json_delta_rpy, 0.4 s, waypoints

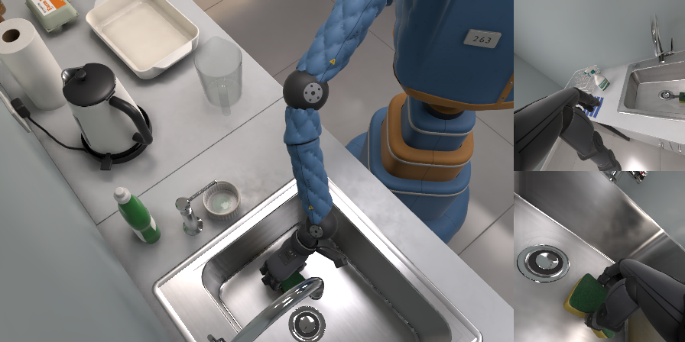R 571 -425 726, 0 0 -100, 61 -79 0, 44, tips 17 13 124, 26 74 125, 6 73 125, -15 69 122. L 431 -22 1260, 0 0 -100, -100 0 0, 96, tips 17 13 122, 29 -106 123, 6 -107 125, -18 -107 121. Camera 872 -413 1910, -45 -9 -89, -11 99 -4

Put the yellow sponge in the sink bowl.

{"right": {"position": {"x": -0.9, "y": -0.5, "z": -3.6}, "rotation": {"roll": -0.1, "pitch": -0.1, "yaw": 0.0}, "grip": 0.30, "thumb": {"thumb_x": 0.1, "thumb_y": 9.1, "thumb_z": -1.0}, "index": {"index_x": 0.0, "index_y": -4.0, "index_z": -0.1}, "middle": {"middle_x": 0.0, "middle_y": -1.8, "middle_z": -0.4}, "ring": {"ring_x": -0.2, "ring_y": -2.3, "ring_z": -0.4}}, "left": {"position": {"x": 0.1, "y": 0.0, "z": -0.2}, "rotation": {"roll": 0.0, "pitch": 0.1, "yaw": 0.0}}}
